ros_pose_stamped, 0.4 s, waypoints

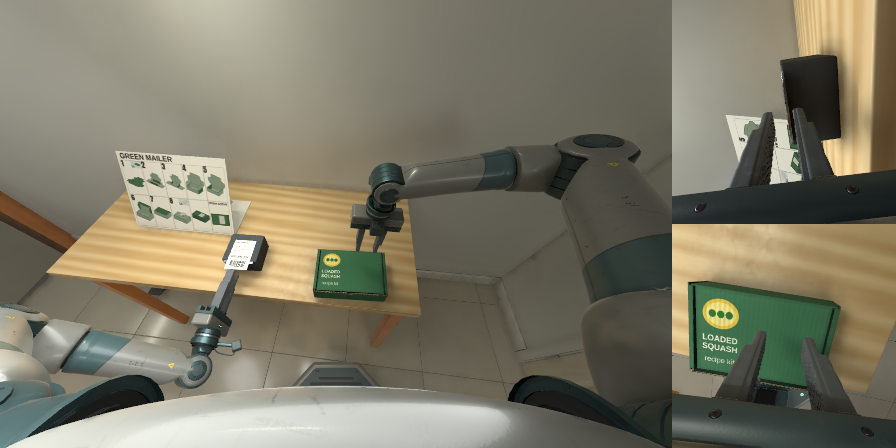R 497 -93 984, 1 7 -100, -6 -100 -7, 41. L 440 335 900, 100 -8 -3, -3 0 -100, 22. Base. Head 0 52. Camera 130 2 1571, 61 0 -79, 0 -100 0
right_pose: {position: {x: 0.4971, y: -0.0927, z: 0.9836}, orientation: {x: -0.999, y: 0.029, z: -0.002, w: 0.034}}
right_gripper: {position: 0.0415}
left_pose: {position: {x: 0.4401, y: 0.3348, z: 0.8999}, orientation: {x: -0.488, y: 0.526, z: -0.512, w: 0.472}}
left_gripper: {position: 0.0223}
base: {forward: 0.0000, left: 0.0000, turn_left: 0.000}
head: {pan: 0.001, tilt: 0.907}

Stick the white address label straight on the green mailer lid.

right_pose: {position: {x: 0.4972, y: -0.0927, z: 0.9834}, orientation: {x: -0.999, y: 0.029, z: -0.002, w: 0.034}}
left_pose: {position: {x: 0.4422, y: 0.3346, z: 0.8978}, orientation: {x: -0.482, y: 0.520, z: -0.518, w: 0.478}}
base: {forward: 0.0001, left: 0.0000, turn_left: 0.000}
head: {pan: -0.001, tilt: 0.907}
